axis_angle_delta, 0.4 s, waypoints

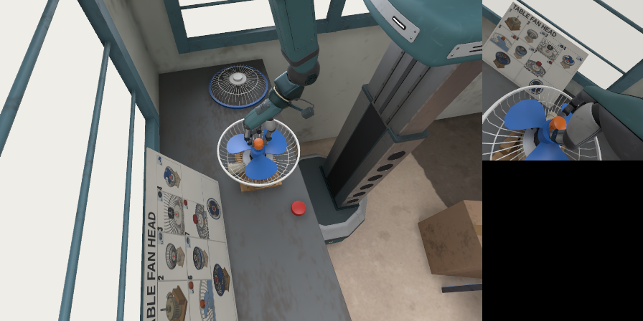R 418 104 174, 1 17 -99, 100 0 1, 12, tips 16 27 124, 15 65 125, 7 44 63. Camera 520 509 779, -6 -50 -86, -98 17 -3

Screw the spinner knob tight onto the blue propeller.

position: 0.1 0.0 -0.4; rotation: 0.82 -0.34 -0.46 0.1; gripper: 0.0; thumb: 0.1 2.2 -0.7; index: 0.3 -2.1 -0.7; middle: 0.0 0.0 0.0
